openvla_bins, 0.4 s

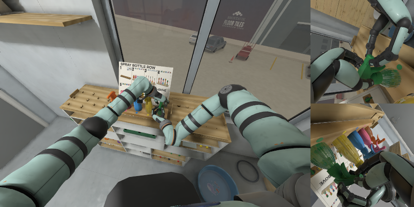R 28 30 631, 21 -72 66, -97 -10 21, 6, tips 12 29 104, 19 45 105, 5 51 105. L 39 2 662, 9 40 91, -97 -19 18, 33, tips 12 -17 104, 18 -62 105, 3 -62 105. Base. Head -6 45. Camera 633, 0 -68 -73

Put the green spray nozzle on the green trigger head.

130 127 129 126 124 121 0 128 128 128 128 128 128 128 128 128 128 128 128 128 128 128 104 128 128 128 128 128 128 128 128 128 128 128 128 128 128
